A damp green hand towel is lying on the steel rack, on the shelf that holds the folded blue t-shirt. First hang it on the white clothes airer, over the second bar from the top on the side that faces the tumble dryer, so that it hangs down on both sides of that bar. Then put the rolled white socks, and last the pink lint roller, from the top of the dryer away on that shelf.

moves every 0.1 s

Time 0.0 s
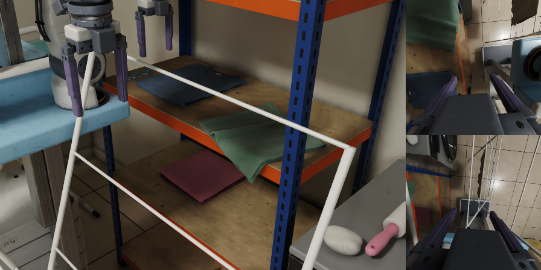C529 R459585430500600500428500430080e387513439 L471599547500600500428500430080e421509500

hold
R494499499 L502497496
R484499497 L506493491500499499500
R469497493 L513487482499498499500
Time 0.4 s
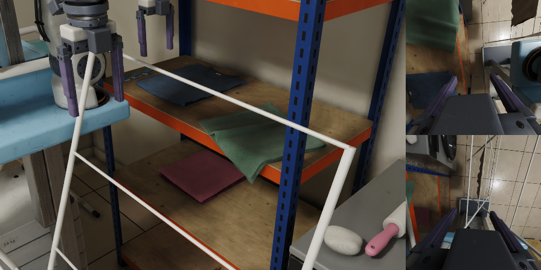C529 R456585429500600500428500430080e385512439 L472598545500600500429500430080e421510500

R453496490 L519481473499497498500
R443494488 L525475465499496497500
R438494487 L527471459498495497500
R444495489 L529469456498495497500
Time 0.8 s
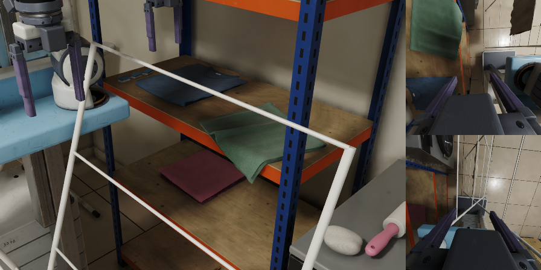C529 R438584425501600500428501430080e369509441 L480590534503600499432501427080e416510499

R455496492 L530468456498495497500
R471498495 L530469457498495496500
R485499497 L528471459497495497500
L524476465498496497500
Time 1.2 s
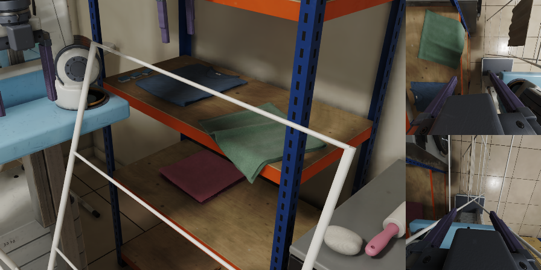C529 R429583424501600500428500430080e358509443 L489580520506600498436502423080e414510502

L518481473498497498500
R499500500 L511488483
L506494491
hold
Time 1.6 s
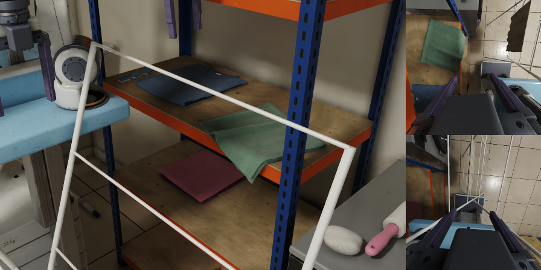C529 R428583424500600500428500430080e358509443 L493576514508600497438502422080e416510504

L501499499
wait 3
R500502500 L500503500
R500506500e500506500 L500507500e500507500
R500512500e500512500 L500512500e500512500
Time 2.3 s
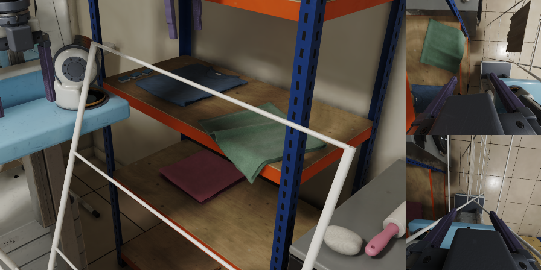C529 R428584424500600500428500430080e358509443 L493577514508600496438502422080e416510504

R500517500e500519500 L500517500e499519500
R500522500e500523500 L500521500e499523500
R500526500e500526500 L500526500e499526500
R500531500e500527500 L500531500e500527500
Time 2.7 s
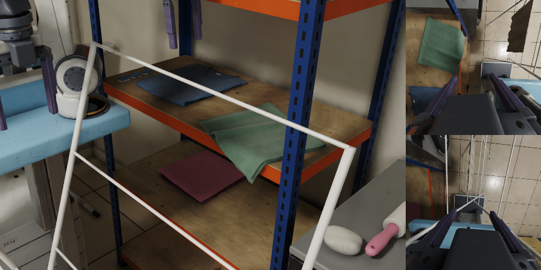C529 R428590424500600500428500430080e358516443 L493583514508600497438502422080e416517504

R500533500e501527500 L500533500e500527500
R500531500e500527500 L500531500e500527500
R500528500e500527500 L500529500e500527500
R500527500e500527500 L500527500e500527500
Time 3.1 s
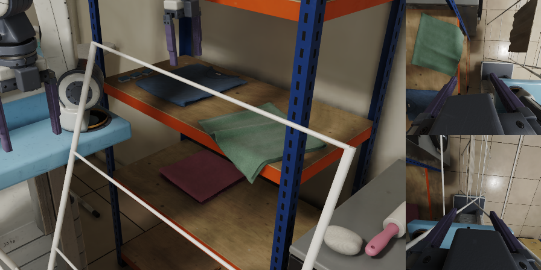C529 R428601424500600500428500430080e359525443 L493594514508600497438502422080e416526504

R500526500e500527500 L500526500e500527500
R500527500e500527500 L500527500e500527500
R500526500e500527500 L500526500e499527500
R500527500e500527500 L500527500e499527500
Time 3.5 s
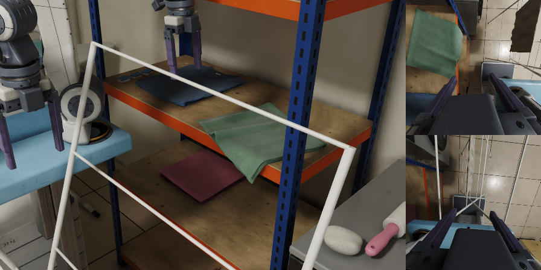C529 R428610424500600500428500430080e359534443 L493603514508600497438502422080e416535504

R500527500e500527500 L500526500e499527500
R500526500e500527500 L500526500e499527500
R500527500e500527500 L500527500e499527500
R500527500e500527500 L500527500e500527500
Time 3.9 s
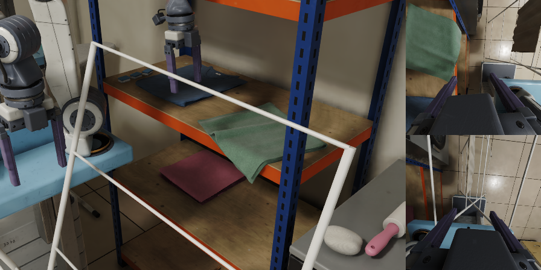C529 R428617424500600500428500430080e359543443 L493610514508600497438502422080e416544504

R500527500e500527500 L500527500e499527500
R499527500e500527500 L500527500e500527500
R499526500e500527500 L500527500e500527500
R500527500e500527500 L500527500e500527500
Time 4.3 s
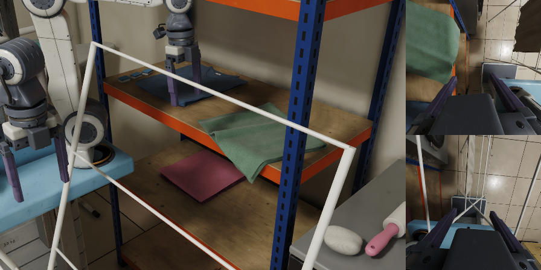C529 R428627424500600500428500430080e359552443 L493620514508600497438502422080e416552505

R500526500e500527500 L500526500e499527500
R500527500e500527500 L500526501e499527500
R500526500e500527500 L500526501e499527500
R500526500e500527500 L500526500e499527500
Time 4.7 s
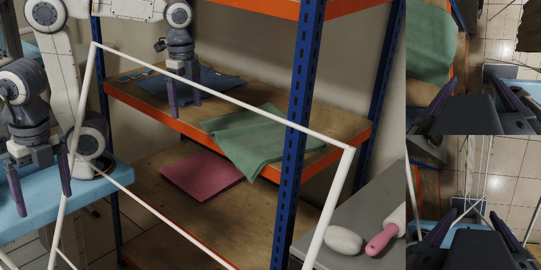C529 R428636424500600500428500430080e359560443 L493629514508600497438502422080e416561504

R500527500e500527500 L500527500e499527500
R500527500e500527500 L500527500e499527500
R500527500e500527500 L500527500e499527500
R500526500e500527500 L500527500e499527500
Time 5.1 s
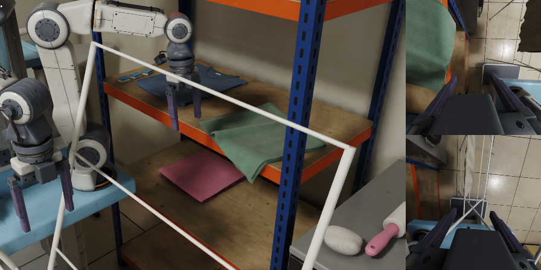C529 R428645424500600500428500430080e359569443 L493638514508600497438502422080e416570504

R500526500e500527500 L500526500e499527500
R500525500e499527500 L500525500e499527500
R500521500e499527500 L500521500e499527500
R500516500e499523500 L500516500e499523500
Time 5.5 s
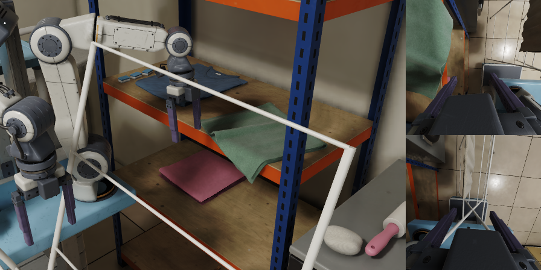C529 R428653424500600500428500430080e358578443 L493646514508600497438502422080e416579504

R500511500e499515500 L500511500e499515500
hold
hold
hold
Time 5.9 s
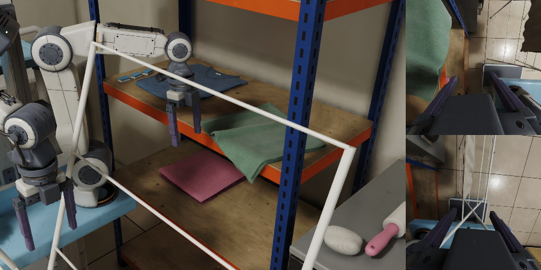C529 R428656424500600500428500430080e358582443 L493649514508600497438502422080e416583504

hold
hold
L508499505499497498497
L517497510498494496489
L531494518497489494500
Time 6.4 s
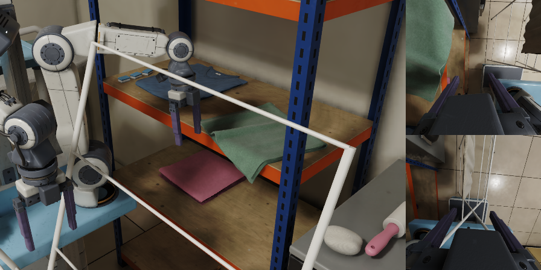C529 R428656424500600500428500430080e358582443 L495649515510599496440502420069e417583504

L542491524496485491493
L550490530495482490500
L554489534495481488494
L556489537495480488500
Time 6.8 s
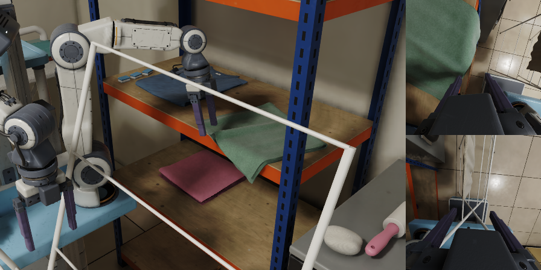C529 R428656424500600500428500430080e358582443 L510646524521598493456503410056e427582506

L555489538495480487500
L553489538495481487500
L549490536495482488500
L540491529495485490500
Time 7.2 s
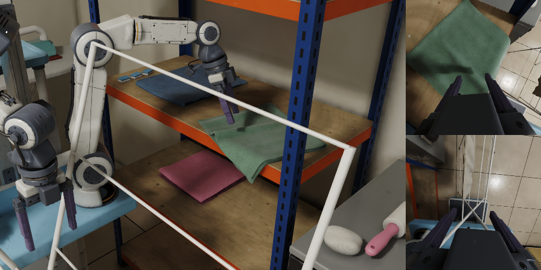C529 R428656424500600500428500430080e358582443 L528642536535593493477502403056e438583511

L530494522496489492500
L518496513
hold
hold
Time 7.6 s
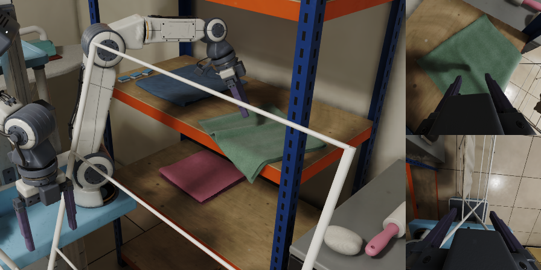C529 R428656424500600500428500430080e358582443 L536640541542591494486499401056e443583514

hold
hold
hold
L504509500
L508518500
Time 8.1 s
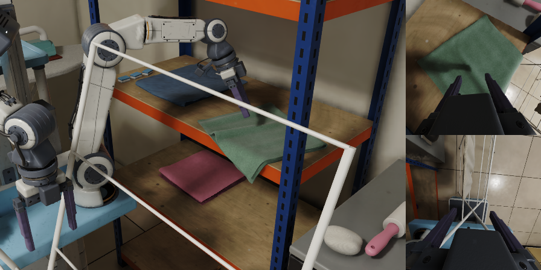C529 R428656424500600500428500430080e358582443 L537642541542590494486500401056e443583514

L512527499
L514529499
L513527498
L511522499
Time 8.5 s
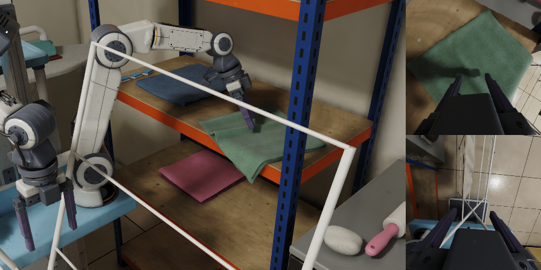C529 R428656424500600500428500430080e358582443 L541651541542591494486500401056e447584515

L507515499
L504508500500500500460
L502504500500500500460
L501502500500500500460
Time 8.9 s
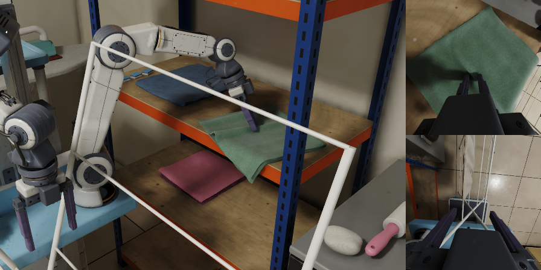C529 R428656424500600500428500430080e358582443 L542654541542591494486500401011e449585516

L500501500500500500490
L500501500500500500494
L500500500500500500495
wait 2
L499499499
L497494497
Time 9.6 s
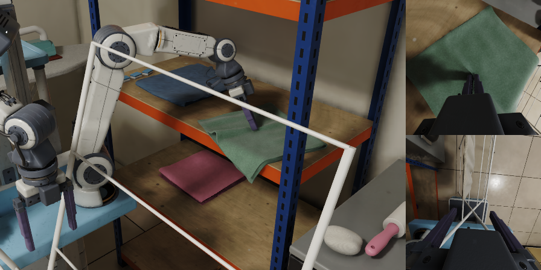C529 R428656424500600500428500430080e358582443 L542654541542591494486500401004e449585516

L494488495
L492484494
L492483495
L494488496
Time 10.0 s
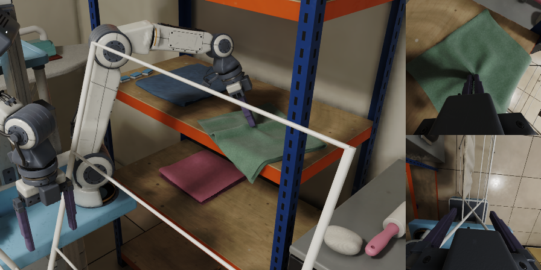C529 R428656424500600500428500430080e358582443 L540650539542591494486500401004e446584514

hold
hold
hold
hold
L497492496500499497500
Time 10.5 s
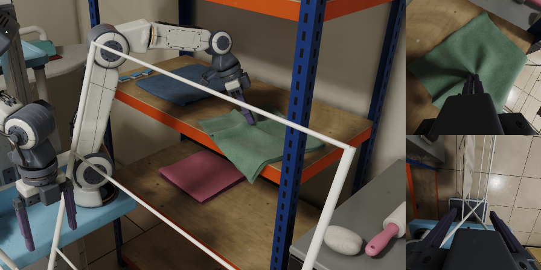C529 R428656424500600500428500430080e358582443 L539648539542591494486500401004e445584514

L493483492499499493500
L488470482498499487500
L484461473497500483500
L483459459495502483500
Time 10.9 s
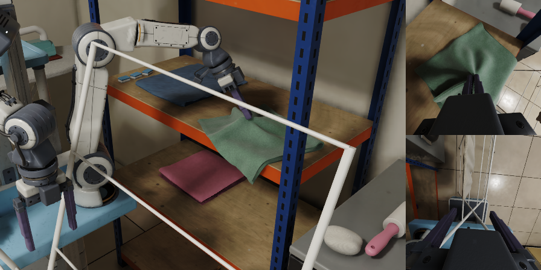C529 R428656424500600500428500430080e358582443 L536640534552585493487499401004e436582510

L485462447493503485500
L490471436491505490500
L494478430490507495500
L497484427490508498500
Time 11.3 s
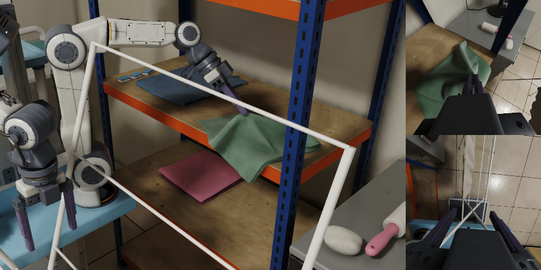C529 R428656424500600500428500430080e358582443 L532629515563576483482493402004e422582505

L497486425489509500500
L496487425488510501500
L494486425487510502500
L492485425485512503500
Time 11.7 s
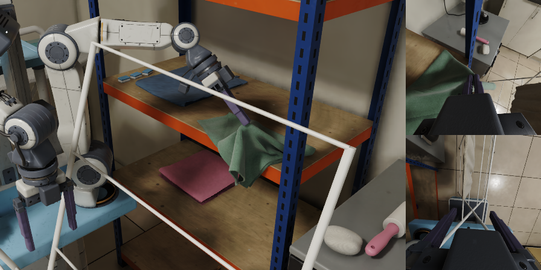C529 R428656424500600500428500430080e358582443 L531625491560573468473481406004e420582506

L489484426483513505500
L486484431482514507500
L483484437481515508500
L482484444481515509500
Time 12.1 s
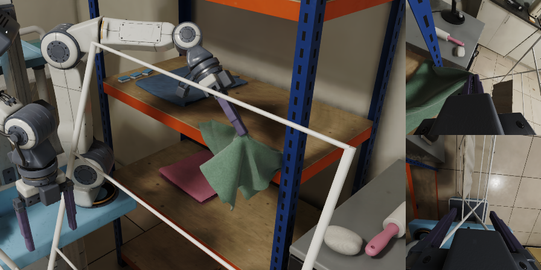C529 R428656424500600500428500430080e358582443 L526620468549569447462462416004e422582507

L481484449481515509500
L481484453481515509500
L480483455481515509500
L480483456481515510500
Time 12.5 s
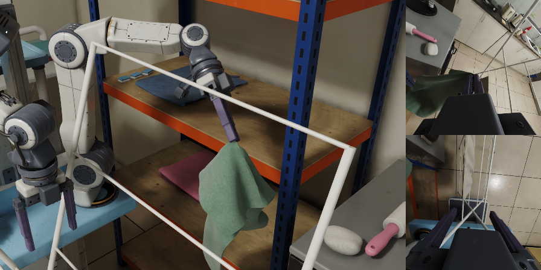C529 R428656424500600500428500430080e358582443 L520615452531560426454442433004e427582507

L480483457482515510500
L480483459482514511500
L481483460482514511500
L483483463482514512500
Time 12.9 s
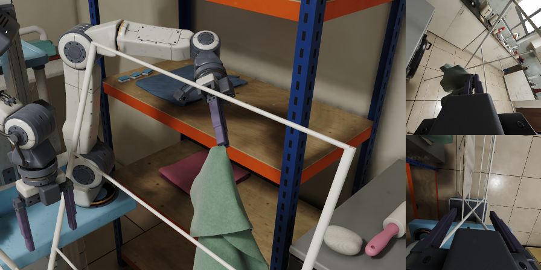C529 R428656424500600500428500430080e358582443 L513610438511547412454424454003e433582506

L484483466483514513500
L486483469484513514500
L487483472484513515500
L489484475485513516500
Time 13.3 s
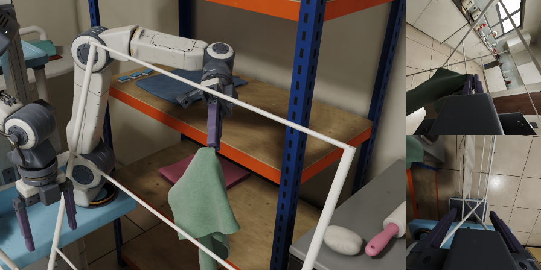C529 R428656424500600500428500430080e358582443 L508604427492530405461411475003e442583504

L491485477485512517500
L492485479486512517500
L492485480486512517500
L492484481486513517500
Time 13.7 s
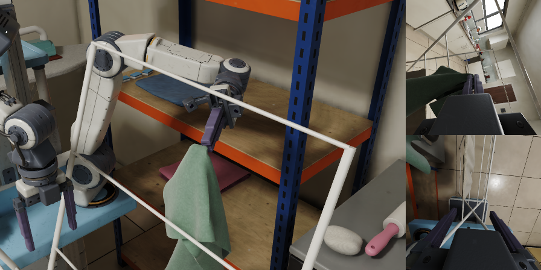C529 R428656424500600500428500430080e358582443 L505599420474512404477403494003e451585500

L492484481485513517500
L492483480485512517500
L490482477485512517500
L486479471485512516500
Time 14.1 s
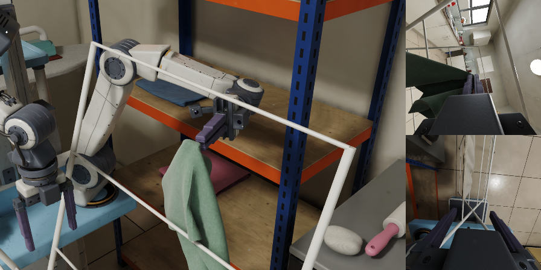C529 R428656424500600500428500430080e358582443 L502594413461490409497401512003e459588496

L482477464484512515500
L477474457484512514500
L473473451484512512500
L468476447487512510500
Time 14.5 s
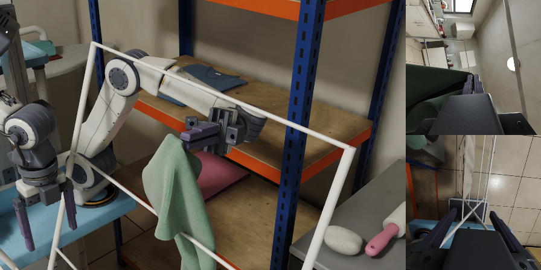C529 R428656424500600500428500430080e358582443 L495586400452468418516405528003e463592487

L465483445492511506500
L465499448498509502500
L468515453504506498500
L474531463509504494500
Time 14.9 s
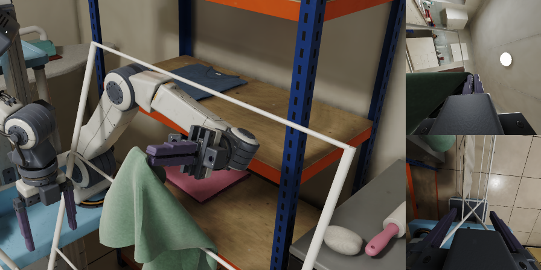C529 R428656424500600500428500430080e358582443 L484584383445462426523407530003e464596477

L481538473512503491500
L489540484513502490500
L495537492513501490500
L499535498513500490500
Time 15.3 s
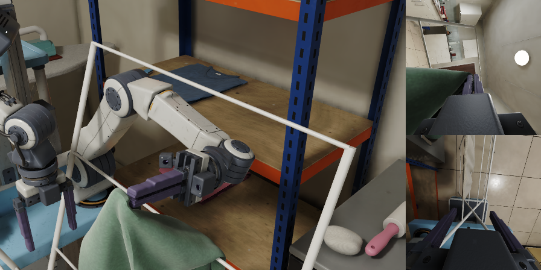C529 R428656424500600500428500430080e358582443 L479596376439478424514402517003e464598474

L502534502513500490500
L503533505513500490500
L503531508512500491500
L504530511512499491500
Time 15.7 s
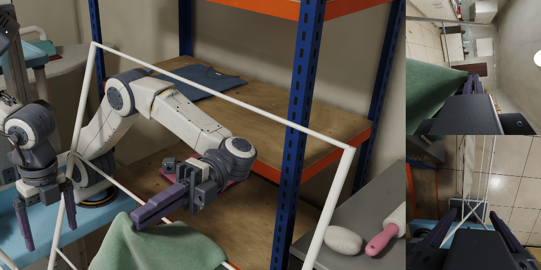C529 R428656424500600500428500430080e358582443 L479607377438496422503400503003e464597475

L505529513511498492500
L505526513510498492500
L504522512509498494500
L502514508506499496500
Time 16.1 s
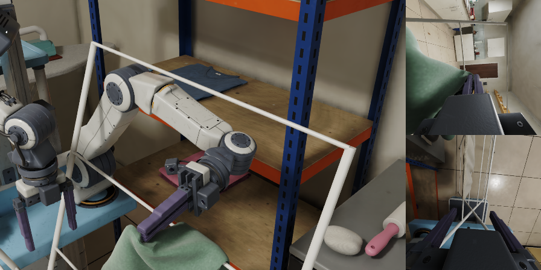C529 R428656424500600500428500430080e358582443 L481615381440509421495400493003e464596477

hold
hold
L500501500
hold
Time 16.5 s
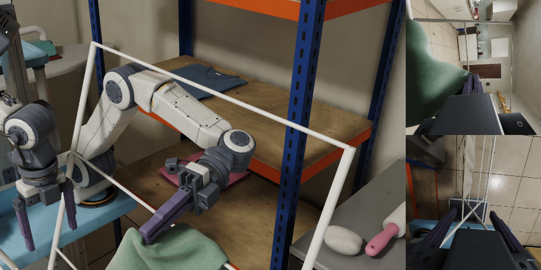C529 R428656424500600500428500430080e358582443 L481618382440514421492401489003e463595478

L500500500
hold
hold
hold
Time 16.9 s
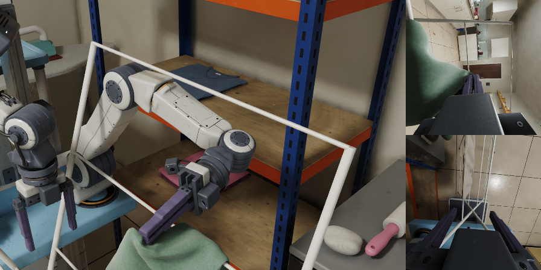C529 R428656424500600500428500430080e358582443 L481618382440514421492401489003e463595478

hold
hold
hold
hold
